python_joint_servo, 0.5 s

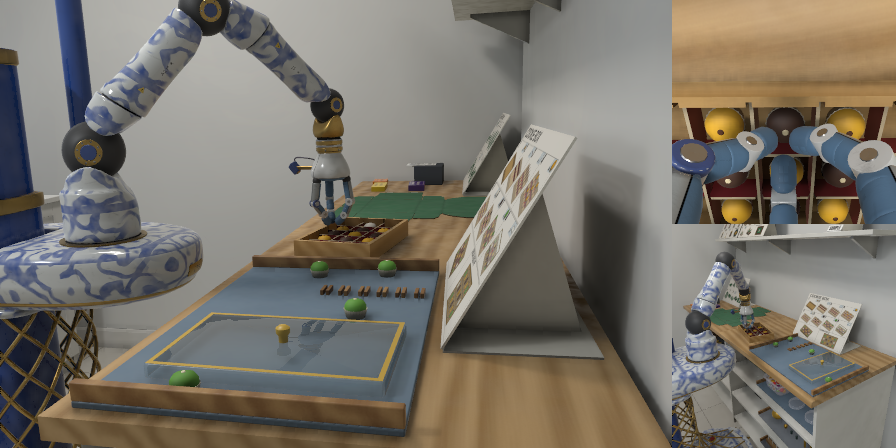R joints -22 35 18 98 -15 49 -1, 455 281 62, 1 0 -100, 67 74 0, 11, tips 0 -14 146, 12 6 147, -12 7 147. Torso joints 505. Base. Camera 729 -1019 307, -20 96 -19, 98 19 -4
arm.servo_j([-0.384, 0.617, 0.321, 1.710, -0.258, 0.851, -0.015])
arm.gripper.move(0.011)
arm.move_thumb(0.000, -0.014, 0.146)
arm.move_index(0.012, 0.006, 0.147)
arm.move_middle(-0.012, 0.007, 0.147)
torso.move(0.505)
base.move(0.000, 0.000, 0.000)

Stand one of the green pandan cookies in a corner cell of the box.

arm.servo_j([-0.382, 0.603, 0.326, 1.705, -0.252, 0.871, -0.018])
arm.move_thumb(0.000, -0.013, 0.147)
arm.move_index(0.012, 0.007, 0.147)
arm.move_middle(-0.012, 0.006, 0.147)
